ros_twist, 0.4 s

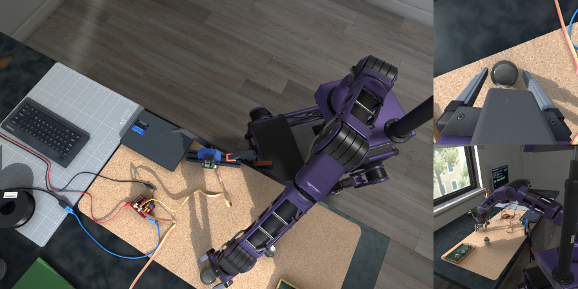R 641 400 26, 40 13 -91, 30 -95 0, 80. Camera 603 351 1020, -10 -34 -93, -96 27 0

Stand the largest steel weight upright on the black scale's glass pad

twist: {linear: {x: 0.000, y: 0.000, z: -0.001}, angular: {x: 0.00, y: 0.00, z: 0.00}}
gripper: {position: 0.025}
